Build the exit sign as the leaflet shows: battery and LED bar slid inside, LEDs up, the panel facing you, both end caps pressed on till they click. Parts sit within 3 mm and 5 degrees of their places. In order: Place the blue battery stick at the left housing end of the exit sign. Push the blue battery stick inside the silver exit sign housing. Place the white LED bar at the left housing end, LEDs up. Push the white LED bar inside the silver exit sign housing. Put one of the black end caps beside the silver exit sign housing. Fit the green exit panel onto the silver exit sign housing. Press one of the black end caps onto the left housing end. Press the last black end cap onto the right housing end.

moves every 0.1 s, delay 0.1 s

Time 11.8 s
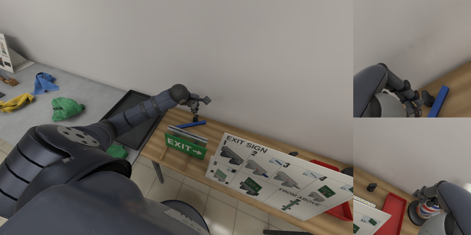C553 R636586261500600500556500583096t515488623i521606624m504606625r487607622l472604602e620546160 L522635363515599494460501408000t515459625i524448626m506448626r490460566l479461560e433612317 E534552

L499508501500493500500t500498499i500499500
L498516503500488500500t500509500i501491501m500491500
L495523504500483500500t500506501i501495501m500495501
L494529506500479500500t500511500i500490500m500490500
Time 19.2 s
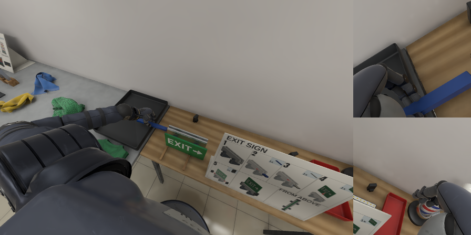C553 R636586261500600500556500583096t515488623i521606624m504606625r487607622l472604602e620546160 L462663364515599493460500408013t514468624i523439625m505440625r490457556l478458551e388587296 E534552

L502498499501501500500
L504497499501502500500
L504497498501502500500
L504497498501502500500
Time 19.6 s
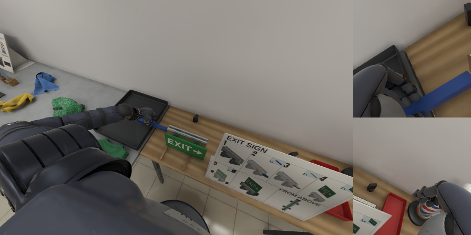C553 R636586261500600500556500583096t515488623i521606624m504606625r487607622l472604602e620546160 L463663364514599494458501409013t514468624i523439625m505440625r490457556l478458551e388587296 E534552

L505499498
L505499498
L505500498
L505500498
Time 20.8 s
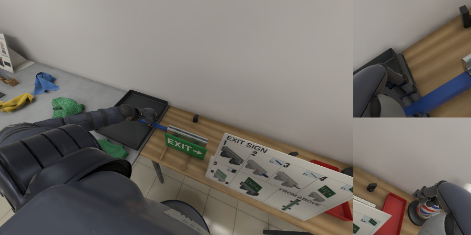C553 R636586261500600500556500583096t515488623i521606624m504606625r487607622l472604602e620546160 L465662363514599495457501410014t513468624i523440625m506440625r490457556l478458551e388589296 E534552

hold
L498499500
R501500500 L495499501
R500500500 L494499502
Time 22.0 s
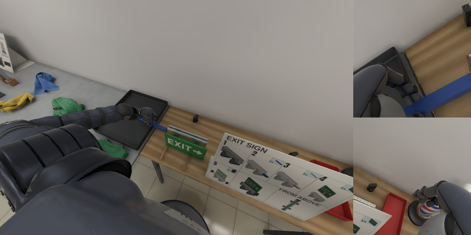C553 R636586261500600500556500583096t515488623i521606624m504606625r487607622l472604602e620545160 L463662364514599495457501410013t514469624i524440625m509440625r490457556l478458551e387586297 E534552

L505500499
L504500498
R500500499 L503500498
L503500498t505470488
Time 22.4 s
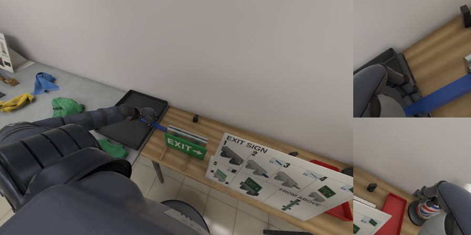C553 R636586261500600500556500583096t515488623i521606624m504606625r487607622l472604602e620545160 L465663363514599495457501410013t514469624i524441625m509440625r490457556l478458551e388588296 E534552

L504499498
L505498497
L507499496
L508499495t507470488i497512496m496517491
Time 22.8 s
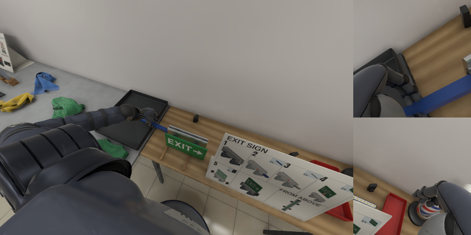C553 R636586261500600500556500583096t515488623i521606624m504606625r487607622l472604602e621546160 L466663363514599495457501410013t513469624i524441625m509440625r490457556l478458551e389589296 E534552

L500499499500500500500
Lt509470488
hold
hold
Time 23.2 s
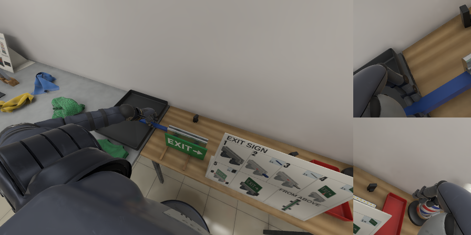C553 R636586261500600500556500583096t515488623i521606624m504606625r487607622l472604602e620546160 L466662363513599495457501410014t516469624i523440625m509441625r490457556l478458551e389589296 E534552

hold
R499499501
L499499500
L496499501
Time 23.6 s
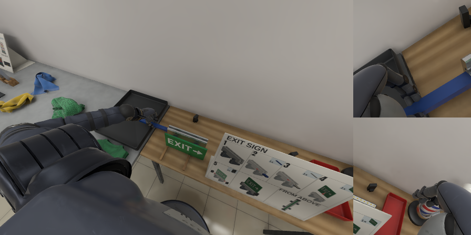C553 R636586261500600500556500583096t515488623i521606624m504606625r487607622l472604602e620546160 L466663363514599495457501410014t516469624i523440625m509441625r490457556l478458551e389589296 E534552

L494500502
L493501503
L494500502
L496499501t502469487
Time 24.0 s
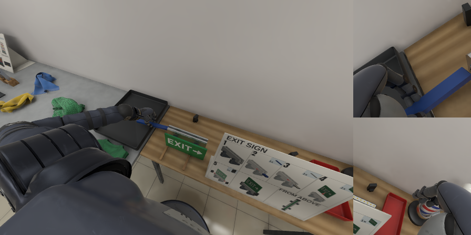C553 R636586261500600500556500583096t515488623i521606624m504606625r487607622l472604602e620545160 L463663364514599495457501410014t518470624i523440625m509442624r490457556l478458551e388587296 E534552

R500500499 L500499501
hold
hold
L500499500499503499500
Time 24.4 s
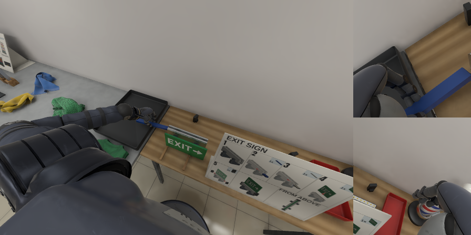C553 R636586261500600500556500583096t515488623i521606624m504606625r487607622l472604602e620546160 L463663364514599495457501410014t518470624i523440625m509442624r490457556l478458551e388587297 E534552

L500499500499506498500
L500499500498507498500
L500498500498508498500
L501498500
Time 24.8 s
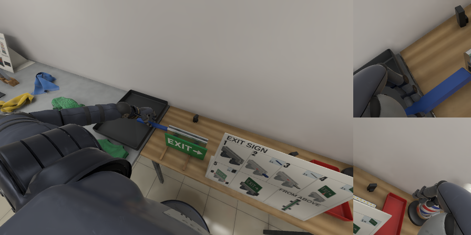C553 R636586261500600500556500583096t515488623i521606624m504606625r487607622l472604602e620546160 L463662364515598491449500414014t518470624i523440625m509442624r490457556l478458551e387582301 E534552

L503499499500502499500
hold
L500499499t501469487i499513495
hold
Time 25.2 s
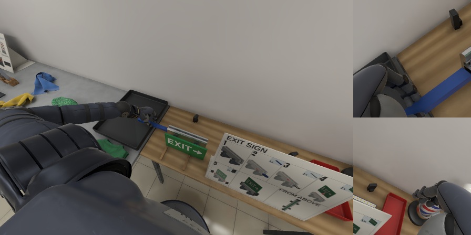C553 R636586261500600500556500583096t515488623i521606624m504606625r487607622l472604602e620546160 L464662364516598491446501416014t518470624i523440625m509442624r490457556l478458551e387579303 E534552

hold
hold
L502500499
L503500499500499500500
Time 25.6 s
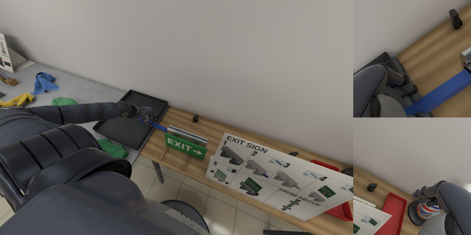C553 R636586261500600500556500583096t515488623i521606624m504606625r487607622l472604602e620546160 L464662364516598491446501416014t517470624i524440625m509442624r490457556l478458551e387578303 E534552

L504500499
L504500499
L504500498
L505500497i498511496m496516491
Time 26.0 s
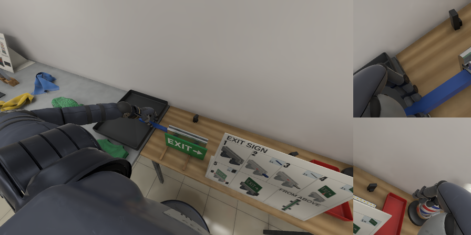C553 R636586261500600500556500583096t515488623i521606624m504606625r487607622l472604602e620546160 L465663363516598491447501415014t516470624i524440625m509442624r490457556l478458551e388581302 E534552

L506499497
L507499497
Lt506469488m502514493
L504499498
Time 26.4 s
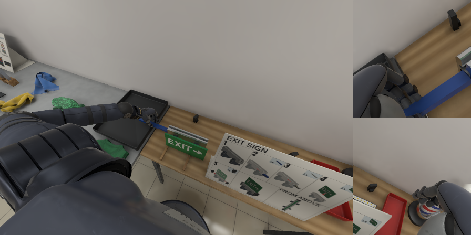C553 R636586261500600500556500583096t515488623i521606624m504606625r487607622l472604602e620546160 L467663363516598491447501415014t512470624i524440625m502442624r490457556l478458551e389582302 E534552

hold
L501499499500500500500t507468487m500515492
hold
L502498498
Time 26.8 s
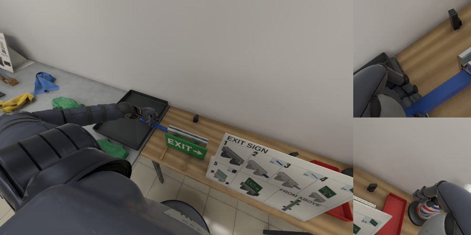C553 R636586261500600500556500583096t515488623i521606624m504606625r487607622l472604602e621546160 L466663363516598491447501415014t514470624i524440625m507441625r490457556l478458551e389582302 E534552

hold
hold
hold
L500498499500500499500
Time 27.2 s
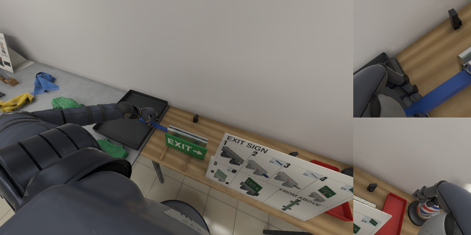C553 R636586261500600500556500583096t515488623i521606624m504606625r487607622l472604602e621546160 L466663363516598491447501415014t514470624i524440625m507442625r490457556l478458551e388582302 E534552

L497498501
L496499502
L494499502t505469487i497513495m498516491
R499500501
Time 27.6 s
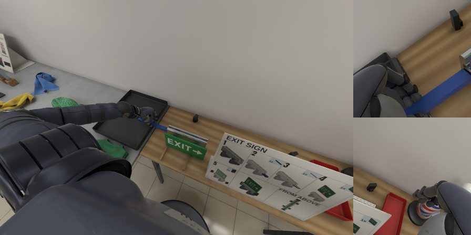C553 R636586261500600500556500583096t515488623i521606624m504606625r487607622l472604602e620546160 L464662364517598491447501415014t516469624i524439625m508442625r490457556l478458551e387580302 E534552

hold
hold
hold
hold
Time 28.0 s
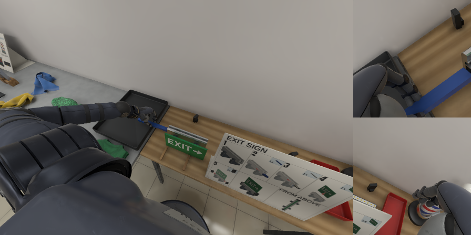C553 R636586261500600500556500583096t515488623i521606624m504606625r487607622l472604602e620545160 L464662364517598491447501415014t517470625i524440625m510442624r490457556l478458551e387579302 E534552

L501501500500499502500
L503502500500498504500
R500499499 L505501500500499503500m495517491
L505500499500500502500
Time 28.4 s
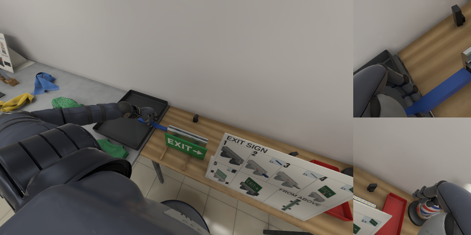C553 R636586261500600500556500583096t515488623i521606624m504606625r487607622l472604602e620545160 L464663364513599491449499414014t517470625i524440625m509442624r490457556l478458551e388582302 E534552

L504500498m498515492
L504499498t502468487m504508496
L504499498
L506500497t500468487m502510495
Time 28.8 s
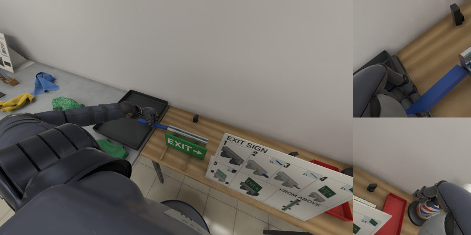C553 R636586261500600500556500583096t515488623i521606624m504606625r487607622l472604602e620546160 L466663364511599491449498414013t519469625i523439625m504443624r490457556l478458551e389584301 E534552

R502501499 L507500496t499469487i498515495m501512494
R502501499 L501499499500500500500
hold
hold
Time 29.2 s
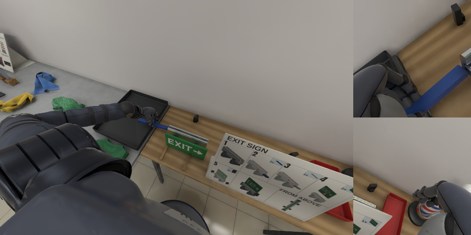C553 R636586261500600500556500583096t515488623i521606624m504606625r487607622l472604602e620546160 L466663364511599492449499414013t518469625i523438626m506442624r490457556l478458551e389585301 E534552

Lm499514493
hold
hold
R501500500 L498500499499500499500t499470487m500513493
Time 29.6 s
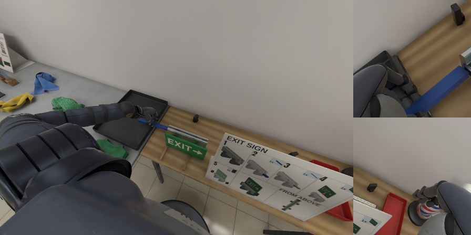C553 R636586261500600500556500583096t515488623i521606624m504606625r487607622l472604602e620546160 L466663364511599492449499414013t517469625i523439626m505442624r490457556l478458551e389585301 E534552

L495500500
L494499502
L494499502
hold
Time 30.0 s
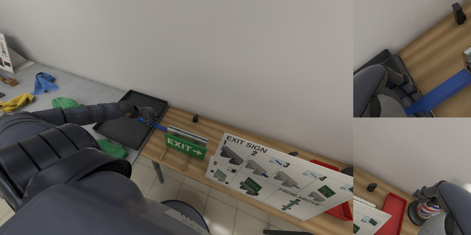C553 R636586261500600500556500583096t515488623i521606624m504606625r487607622l472604602e620545160 L464663365512599491449498414014t516469624i523439626m506441625r490457556l478458551e388582302 E534552

hold
L500500500
hold
hold
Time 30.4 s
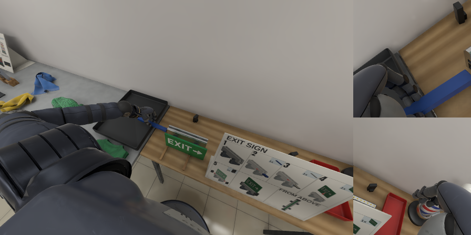C553 R636586261500600500556500583096t515488623i521606624m504606625r487607622l472604602e620545160 L463663365512599491449498414014t515469624i524439626m506441625r490457556l478458551e388582302 E534552

L501499498501498500500
L502499497501496499500
L503499497501497499500
R500500499 L504499497501498500500
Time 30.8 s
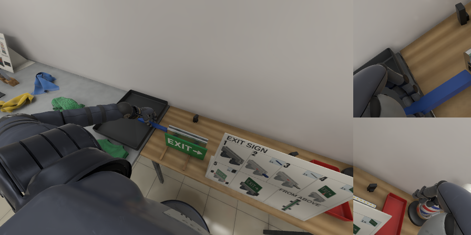C553 R636586261500600500556500583096t515488623i521606624m504606625r487607622l472604602e620545160 L464663364513599492452500412014t515469624i524439626m506441625r490457556l478458551e388583300 E534552

R500500499 L505499498
L505500497
L505499498
L506499497
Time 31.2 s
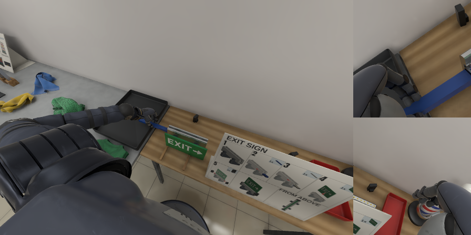C553 R636586261500600500556500583096t515488623i521606624m504606625r487607622l472604602e620546160 L465663363513599493453500412014t515469624i523439626m506441625r490457556l478458551e388586298 E534552

L507499496500500499500
L508500496
L500499499500500500500
hold
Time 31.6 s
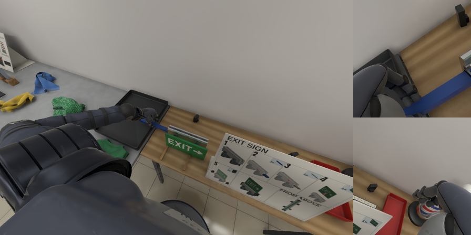C553 R636585261500600500556500583096t515488623i521606624m504606625r487607622l472604602e621546160 L467663363513599494454501411014t513469624i523440625m506441625r490457556l478458551e390588298 E534552

hold
hold
hold
hold
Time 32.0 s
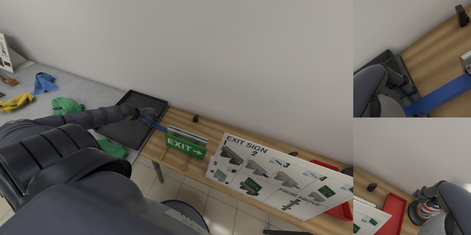C553 R636586261500600500556500583096t515488623i521606624m504606625r487607622l472604602e620546160 L466663363513599494454500411014t513469624i523440625m506440625r490457556l478458551e389587298 E534552

R501500500 L498500500
L495500501500500499500t505470488i499513495m499516493
R500500500 L493500503
L494500503
